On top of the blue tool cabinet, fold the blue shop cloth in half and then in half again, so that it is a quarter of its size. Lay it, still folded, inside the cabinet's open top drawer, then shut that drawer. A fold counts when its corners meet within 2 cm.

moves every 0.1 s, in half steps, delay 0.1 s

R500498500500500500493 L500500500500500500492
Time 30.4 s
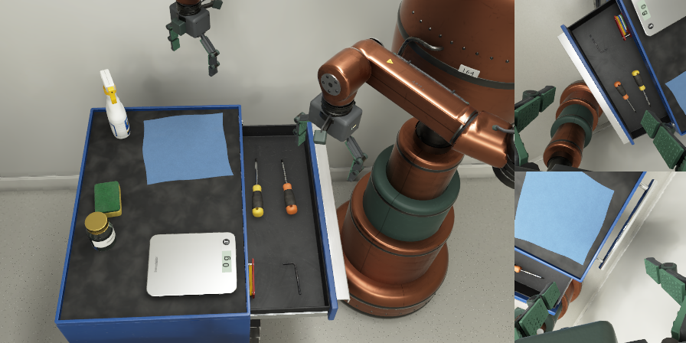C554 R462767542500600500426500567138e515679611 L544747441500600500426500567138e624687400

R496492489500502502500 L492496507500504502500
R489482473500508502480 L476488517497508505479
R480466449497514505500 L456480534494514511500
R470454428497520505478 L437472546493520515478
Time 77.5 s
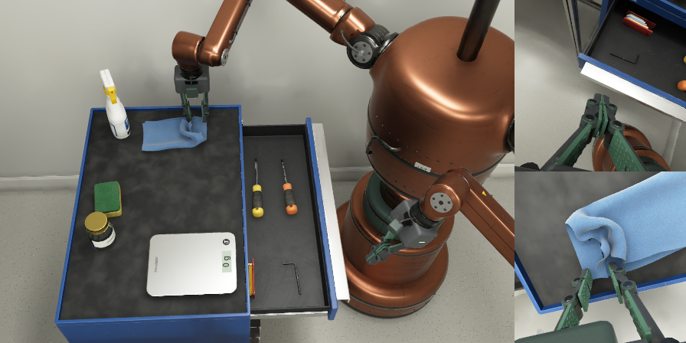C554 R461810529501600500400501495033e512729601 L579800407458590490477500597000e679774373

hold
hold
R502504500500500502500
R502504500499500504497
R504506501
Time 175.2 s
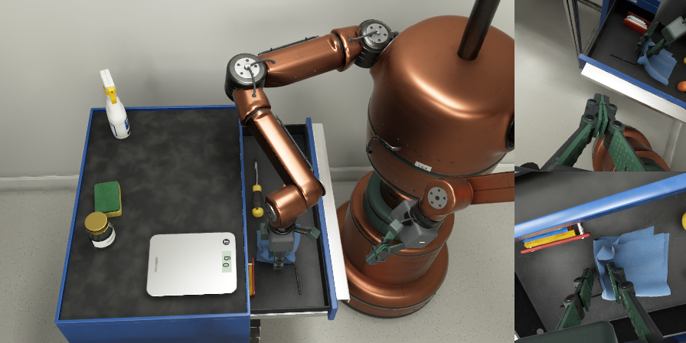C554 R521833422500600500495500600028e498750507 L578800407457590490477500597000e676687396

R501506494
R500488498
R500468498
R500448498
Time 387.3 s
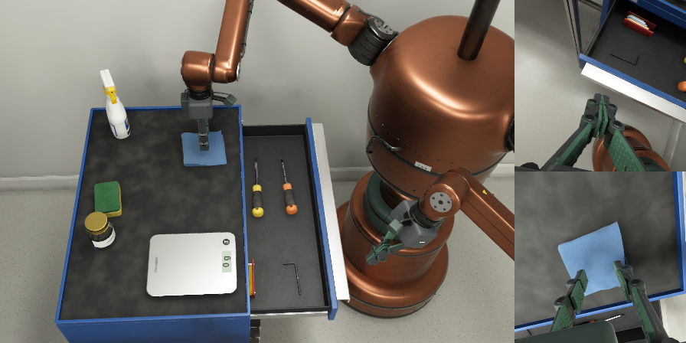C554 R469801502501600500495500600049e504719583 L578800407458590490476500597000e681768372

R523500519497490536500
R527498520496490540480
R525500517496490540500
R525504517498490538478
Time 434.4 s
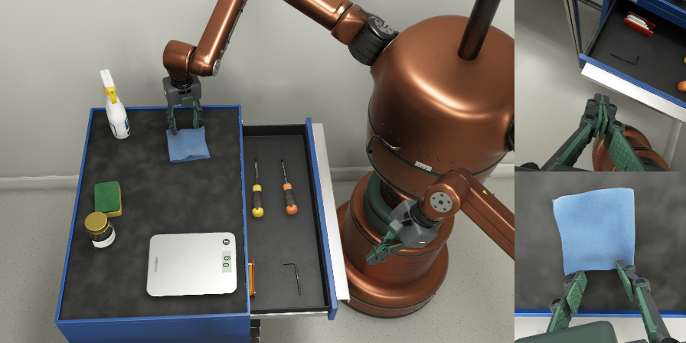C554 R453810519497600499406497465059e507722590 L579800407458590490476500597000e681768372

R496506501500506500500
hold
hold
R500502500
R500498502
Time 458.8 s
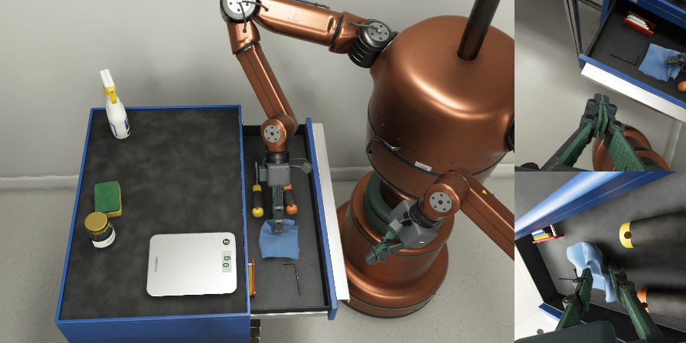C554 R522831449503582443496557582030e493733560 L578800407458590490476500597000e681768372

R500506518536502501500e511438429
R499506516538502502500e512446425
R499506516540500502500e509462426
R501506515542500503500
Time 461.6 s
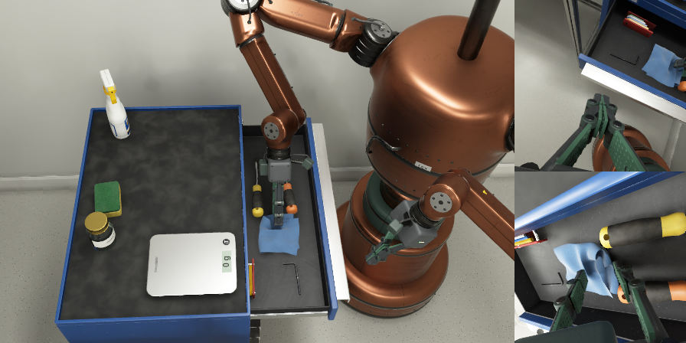C554 R522830457502589454495546589049e494726559 L578800407458590490477500597000e681768372

hold
hold
hold
R499504496512500500508
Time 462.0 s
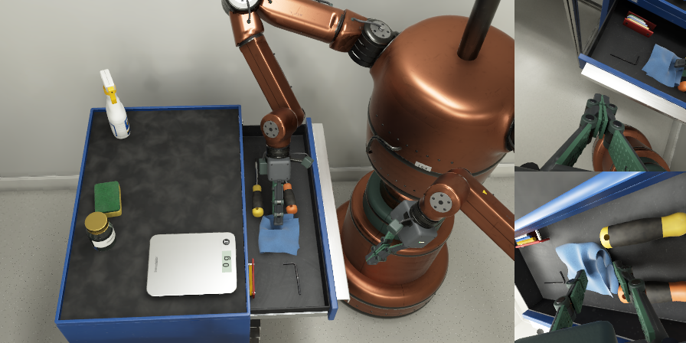C554 R522830457503588453495547588049e494727561 L578800407458590490476500597000e681768372

R500506490524500501519
R502508482532500503500
R502508480534500503514e511448388
R502506482526500501500e513458407
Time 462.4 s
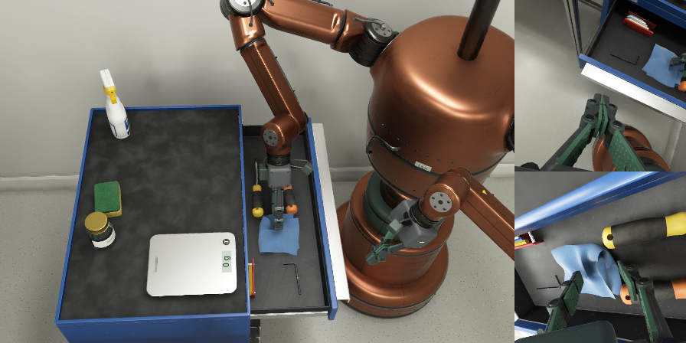C554 R522831455502594465495535593069e495722552 L578800407458590490476500597000e681768372

R501502484516500501500
R501502486
R501500484504500501500
R502500482
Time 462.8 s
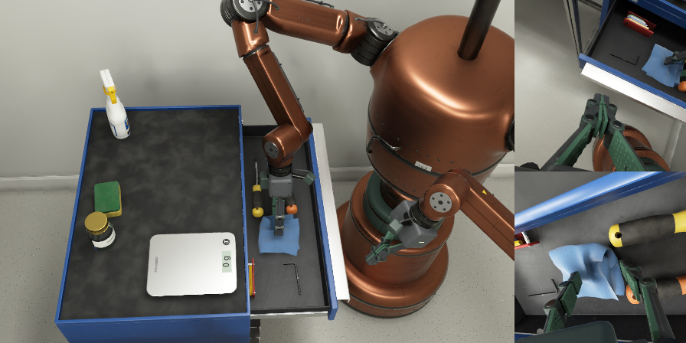C554 R522832452501597474495526596070e497717539 L578800407458590490476500597000e681768372

R503498478
R501500478
R501500478
R500500480
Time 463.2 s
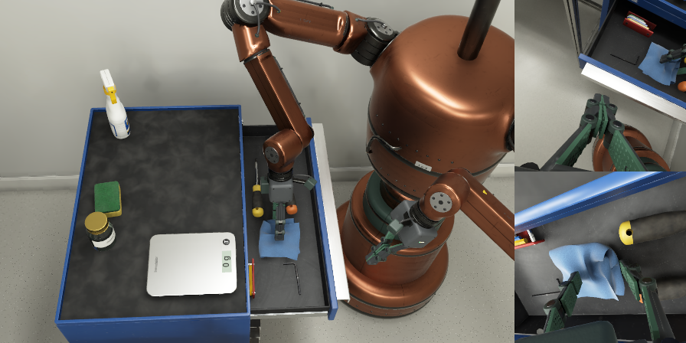C554 R522832448501597475495525597070e497717535 L578800407458590490476500597000e681768372

R502500482
R501498486
R500498490
hold
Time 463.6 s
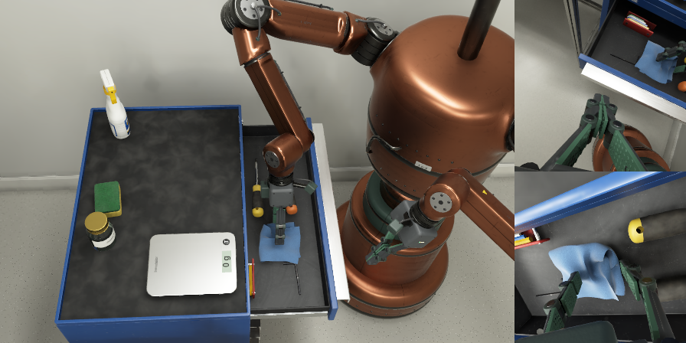C554 R522832445501597475495525597070e497717532 L578800407458590490476500597000e681768372

R501500496
hold
hold
hold
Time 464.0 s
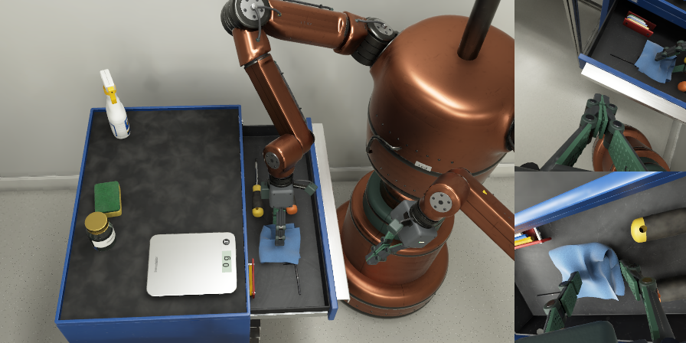C554 R522832444501597475495525597070e498717531 L578800407458590490476500597000e681768372

R500480502510500502495
R499462504520500502484
R505456497526500501500e533448448
R512466492529500500476
R517482485526500501500
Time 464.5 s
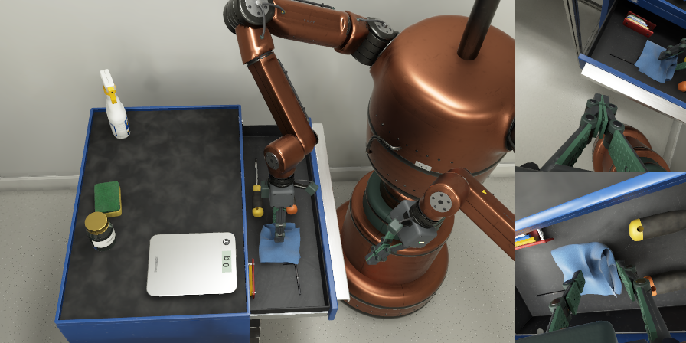C554 R522828445501599483495517598055e500712527 L578800407458590490476500597000e681768372

R521492478524500501476
R524498474522500501500
R524502472520500500479
R521508476520500502500
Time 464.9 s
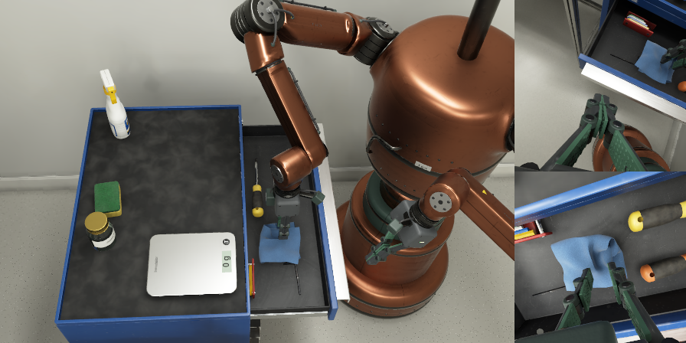C554 R526826441500600498495503600026e505709515 L578800407458590490476500597000e681768372

R517514479516500501500
R511524486
R508536493506500501500
R505540497502500500500
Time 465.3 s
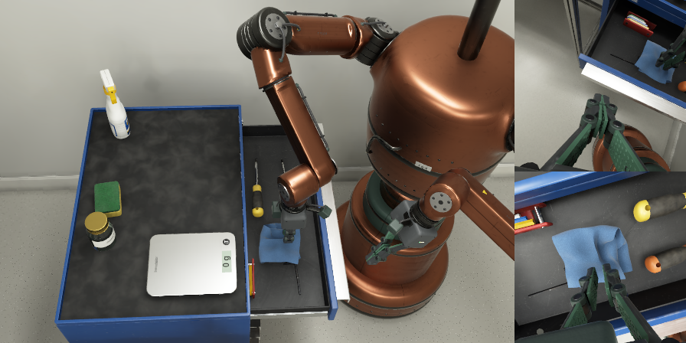C554 R529828437500600508495492600013e509712504 L579800407458590490476500597000e681768372

R502536498
R500524500
R500512502498500500512
R499504506
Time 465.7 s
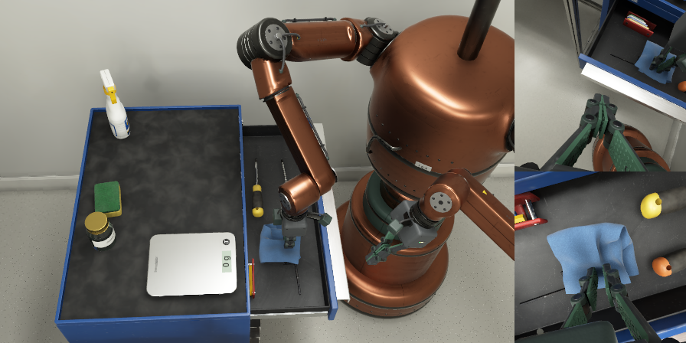C554 R529834437499600509495491599013e509716501 L578800407458590490476500597000e681768372

R500500512500500500523
R499500516e501492504
R499500516500500500521
R501502516498500500500
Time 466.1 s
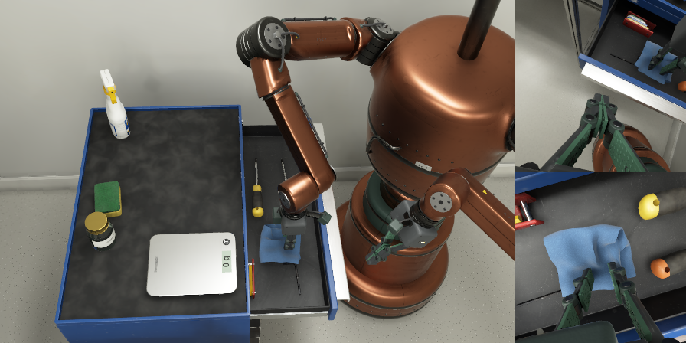C554 R529834439499600508495492599035e509715502 L579800407458590490476500597000e681768372

R500502518496500501517
R500504520494500501500
R500506520492500500519
R500506520
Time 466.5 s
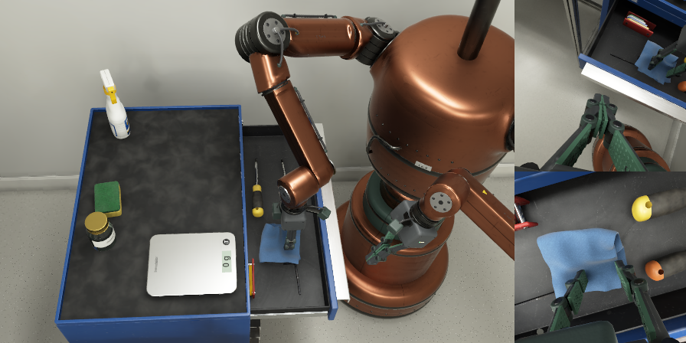C554 R529834441499600506495494600058e508714505 L578800407458590490477500597000e681768372

R500506518494500499500
R499508514494500499500
R500508510492500498500
R499508506
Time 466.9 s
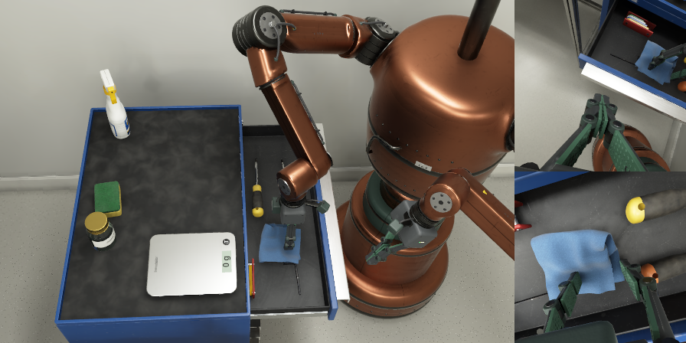C554 R529835444500600501495499600071e506713510 L579800407458590490477500597000e681768372

R499506504498500500500
hold
hold
R501490504
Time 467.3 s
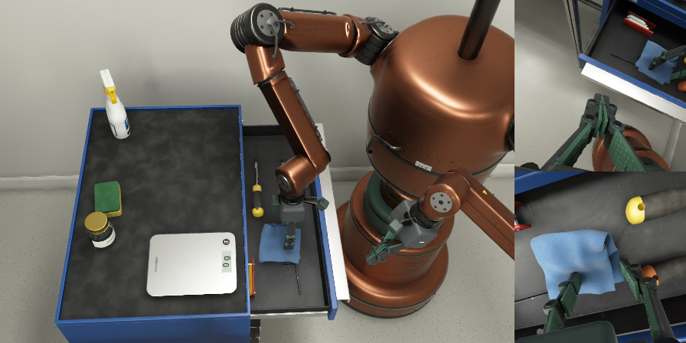C554 R529835444500600498494502600071e505713512 L579800407458590490476500597000e681768372

R501474504502500500497
R501466504500498500500
R505466505500492500486
R506476509498482500500
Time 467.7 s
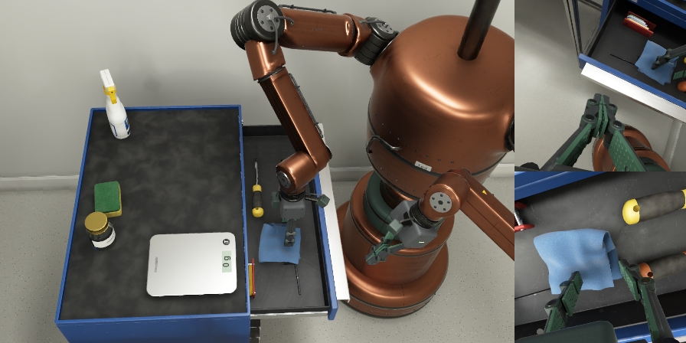C554 R529831445500600498494502600067e505712513 L578800407458590490477500597000e681768372

R507486514498470500480e498490518
R507494516496462499500e496494522
R508496518496460499482
R510498519496458499500
